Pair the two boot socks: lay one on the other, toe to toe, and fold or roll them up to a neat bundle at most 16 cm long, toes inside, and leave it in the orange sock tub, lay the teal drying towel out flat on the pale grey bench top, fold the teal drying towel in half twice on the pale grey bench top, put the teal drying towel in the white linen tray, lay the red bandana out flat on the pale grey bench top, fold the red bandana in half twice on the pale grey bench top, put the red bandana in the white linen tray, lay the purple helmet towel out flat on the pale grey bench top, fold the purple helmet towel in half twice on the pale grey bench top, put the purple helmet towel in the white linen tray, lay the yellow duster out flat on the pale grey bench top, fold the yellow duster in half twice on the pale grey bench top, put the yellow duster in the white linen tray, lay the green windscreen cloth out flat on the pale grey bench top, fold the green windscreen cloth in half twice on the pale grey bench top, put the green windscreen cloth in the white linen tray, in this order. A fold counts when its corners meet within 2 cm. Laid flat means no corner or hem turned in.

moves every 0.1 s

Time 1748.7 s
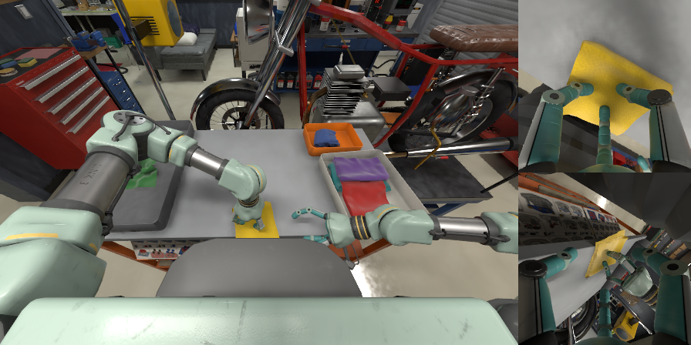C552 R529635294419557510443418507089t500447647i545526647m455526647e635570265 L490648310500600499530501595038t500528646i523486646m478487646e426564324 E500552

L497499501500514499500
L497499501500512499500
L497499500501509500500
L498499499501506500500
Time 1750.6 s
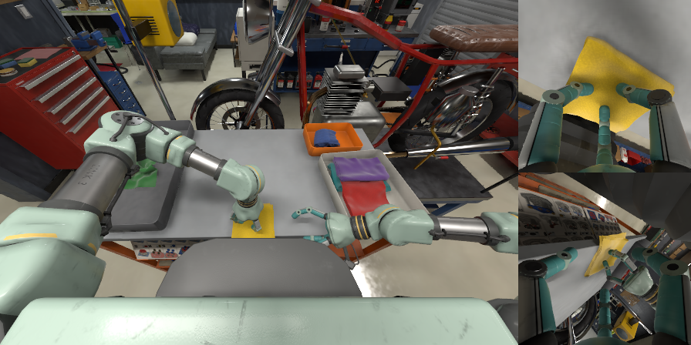C552 R529635294419557510443418507089t500447647i545526647m455526647e635570265 L489648310500600499543501590038t500528646i523486646m478487646e425564324 E500552

L499490498
L499490498t500504500i504498500m495497500
L499492498t500508500i508496500m491495500
hold
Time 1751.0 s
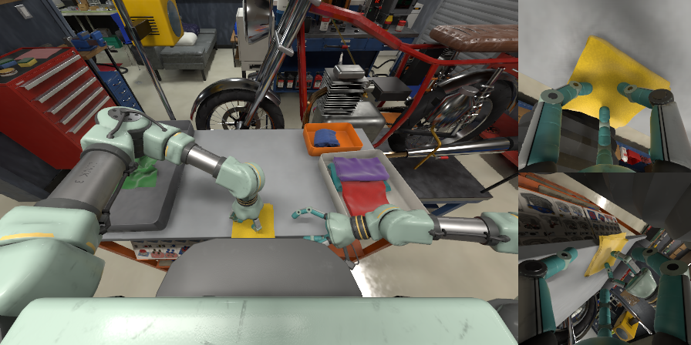C552 R529635294419557510443418507089t500447647i545526647m455526647e635570265 L489645310500600499543501590045t500531646i526485646m474485646e425562324 E500552

hold
hold
hold
hold
R495503499500503501500 L499490499t500510500i508495500m492496500
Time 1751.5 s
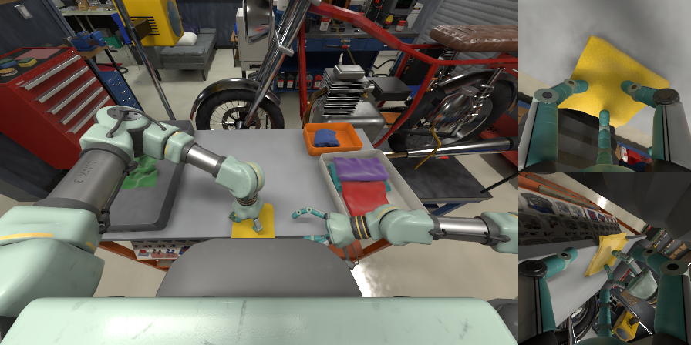C552 R529635294419557510443418507089t500447647i545526647m455526647e635570265 L489645310500600499543501590056t500536646i531482646m469482646e425562324 E500552

R492507499501506503500 L499482499500499499500t500517500i514491500m486492500
R491508498501507504500 L499477500499494497500
R493506498501507504500 L498480499497488495500i508495500
R495504498 L495484499495483493500
